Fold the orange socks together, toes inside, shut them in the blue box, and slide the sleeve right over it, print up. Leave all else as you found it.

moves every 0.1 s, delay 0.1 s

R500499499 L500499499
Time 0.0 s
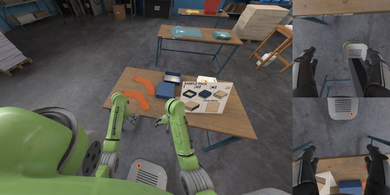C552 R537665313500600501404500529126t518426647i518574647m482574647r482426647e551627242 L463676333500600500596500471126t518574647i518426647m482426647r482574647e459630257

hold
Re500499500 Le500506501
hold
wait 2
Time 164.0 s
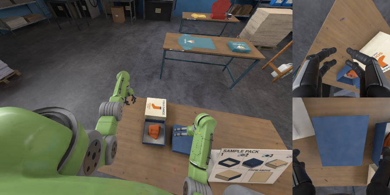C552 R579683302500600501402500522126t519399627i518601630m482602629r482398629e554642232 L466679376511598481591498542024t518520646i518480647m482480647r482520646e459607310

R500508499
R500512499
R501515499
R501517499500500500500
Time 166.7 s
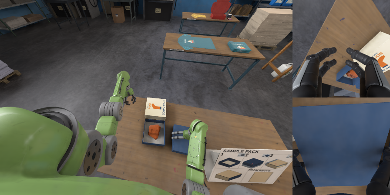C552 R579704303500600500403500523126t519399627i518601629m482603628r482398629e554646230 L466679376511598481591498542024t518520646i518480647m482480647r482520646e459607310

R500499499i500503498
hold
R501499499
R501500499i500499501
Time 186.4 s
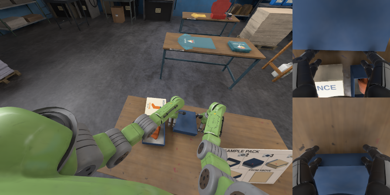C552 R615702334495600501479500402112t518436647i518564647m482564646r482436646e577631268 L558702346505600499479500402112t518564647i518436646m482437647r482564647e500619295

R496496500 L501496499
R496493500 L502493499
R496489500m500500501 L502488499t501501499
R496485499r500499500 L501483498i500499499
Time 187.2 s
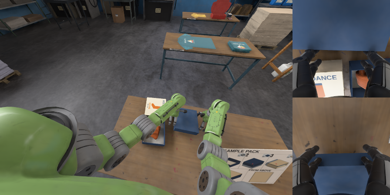C552 R615693334495600501479500402112t518436647i518564647m482564647r482436646e577630267 L558693346505600499479500402112t518564646i518436647m482437647r482564647e498618294

R494481499 L500479498
R493481498m500501499 L498480497
R492482497 L497481496
R491484497 L497483496
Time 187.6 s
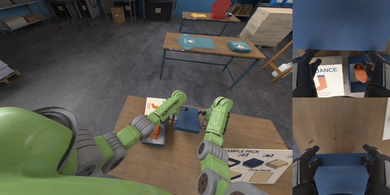C552 R614685334495600501479500402112t518436647i518564647m482564647r482436646e576629267 L557686345505600499479500402112t518564646i518436647m482437647r482564647e497617293

R492487498 L498487496
R493492499 L499490497i500500499
R495496500 L500494498
L501497499
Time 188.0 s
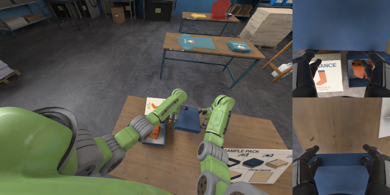C552 R613681333495600501479500402112t518436647i518564647m482564646r482436647e576628266 L556681344505600499479500402112t518564646i518436646m482437647r482564647e496616292

hold
hold
R496498499r500500501 L501497498i500499500
R493498498 L498497497
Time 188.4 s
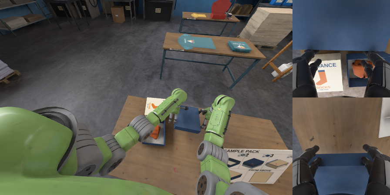C552 R613681333495600501479500402112t518436647i518564647m482564646r482436647e575628266 L556681344504600499479500402112t518564646i518436646m482437647r482564647e496616292

R489498496 L495497495i500499501
R484498493 L489497491500499499500
R481499492500499501500r500500499 L484497489
R478499490 L480497488
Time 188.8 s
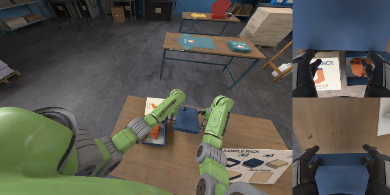C552 R609681331495600501479500402112t518436647i518564647m482564646r482436648e573629264 L552681342505600499480500402112t518564646i518436647m482437647r482564647e493617290

R476497490500499500500 L477497488500499500500
R476498490500498500500m500500501 L476497488t501500501
R478498490 L475498489500499500500
R478498490 L474499488500498500500
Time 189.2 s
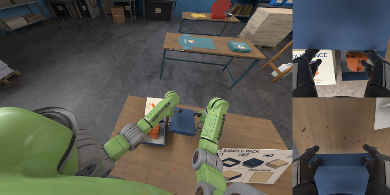C552 R600680327495600501481500402112t518436647i518564647m482564647r482436647e569632259 L543680337505600499481500402113t519564647i518436647m482437647r482564647e485620284

R479499491500499500500 L474499489
R478499491 L474499490499499500500t499500500
R476500491500499501500 L476499490499499500500
R475500493499498501500m500499499 L478500490i500500499
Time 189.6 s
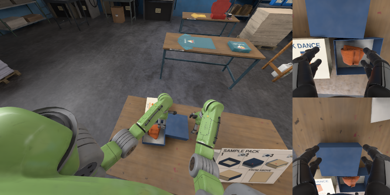C552 R591680323495600501482500402112t518436647i518564647m482564647r482436646e564634254 L532680333506600499483500402113t519564647i518436647m482437647r482564647e477622277

R475499494 L478499490500499501500
R474499494500499500500 L478499490500498501500
R473500493 L478500490t500500499
R473499493500499500500m500501500 L478500491
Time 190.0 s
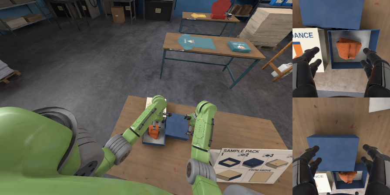C552 R580680321495600501484500401112t518436647i518564647m482563646r482436646e560635249 L523679329505600499485500401113t519564647i518436646m482437647r482564647e470623271

R473499493 L477500491500499500500
R473501494500499501500 L477501491
R473501495500498501500 L477501492500499500500
R473501495 L477500493500499501500
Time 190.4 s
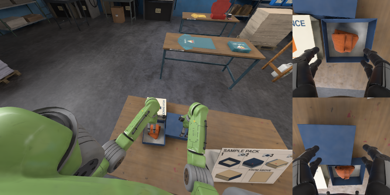C552 R569680319494600501486500401112t518436647i518564647m482564646r482436646e557636245 L513680326506600500486500401113t519564646i518436646m482437647r482564647e464624265

R473500496500499500500 L477501493500499501500
R474500495 L478502493500499500500
R474502495500499501500 L478502492500498500500
R475502497500498501500 L479501493
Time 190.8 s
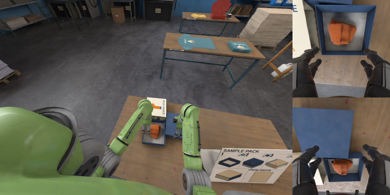C552 R559680317495600501487500401112t518436647i518564647m482564646r482436646e554637242 L505680323506600500487500401113t519564646i518436646m482437647r482564647e459624258

R476502497 L480502494
R479504497 L482504495500499501500
R482506497 L486506495
R486507498 L491507497
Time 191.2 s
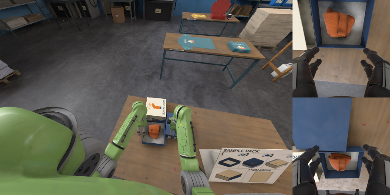C552 R548682316494600501489500401112t518436647i518564647m482564646r482436646e553638241 L495682321505600500489500401113t519564646i518436646m482437647r482564647e457624253

R490506498 L494507498
R495503500500499500500 L497503499
L499501499500500500500
hold
